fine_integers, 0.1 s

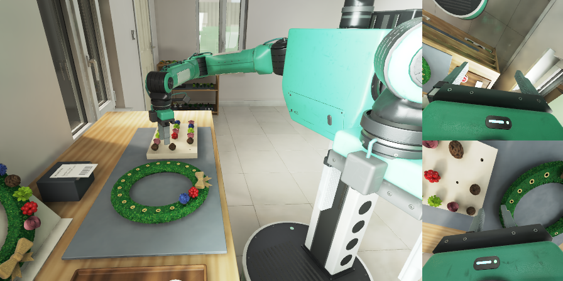R 554 -267 109, 0 0 -100, -18 98 0, 39. L 417 401 252, 0 0 -100, 0 100 0, 110. Base. Camera 677 544 485, -32 -84 -43, -94 35 1
55372,-26747,10880,2814,-31286,-47,3892,41660,40142,25240,6,-31399,1,11000,0,0,0

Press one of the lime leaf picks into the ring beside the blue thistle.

55394,-32227,10823,2243,-31326,-30,3891,41670,40122,25269,6,-31394,-13,11000,23,-1,0
